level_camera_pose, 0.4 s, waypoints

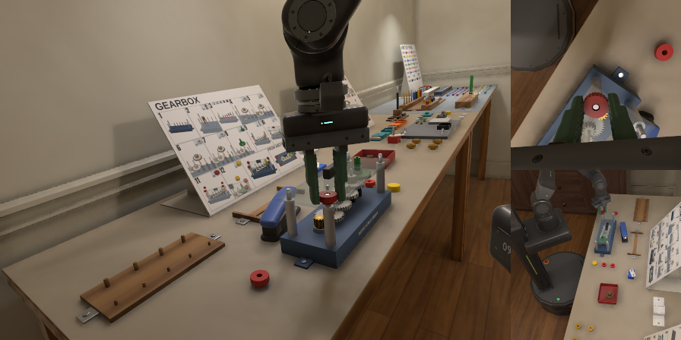R 84 173 432, 0 100 0, -100 0 -3, 26. Base. Camera 287, -3 28 96, 99 12 0
R521543358500600500400500497026 B500500500

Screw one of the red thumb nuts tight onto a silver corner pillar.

R521543358500600500406500533016
